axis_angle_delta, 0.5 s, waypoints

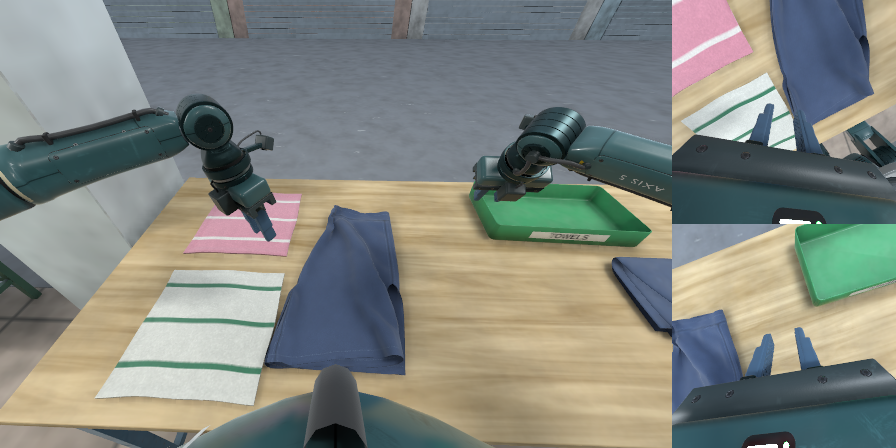R 577 -325 1010, 52 -14 -84, -17 -98 6, 30. L 477 136 1003, 4 -19 -98, -67 -73 11, 29. Base. Head 0 42. Camera 113 0 1346, 74 0 -67, 0 -100 0

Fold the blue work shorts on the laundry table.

right position: 0.0 0.0 0.0; rotation: -0.26 0.97 0.01 0.1
left position: 0.0 0.0 0.0
base: 0.3 1.0 -2.5
